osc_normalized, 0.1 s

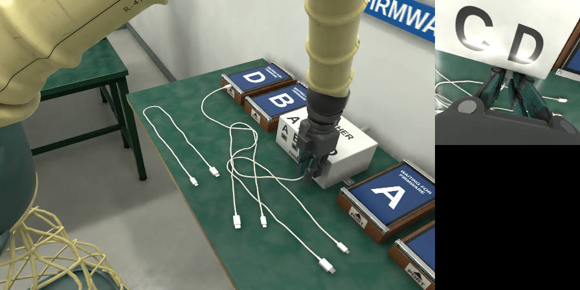R 722 -375 879, 2 -1 -100, -21 -98 0, 15. Base. Camera 158 -675 1503, 48 57 -67, 76 -65 0

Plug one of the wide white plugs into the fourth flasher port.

[0.007, -0.003, 0.001, 0.000, 0.000, 0.000, 1.00, -0.002, 0.000, -0.001]
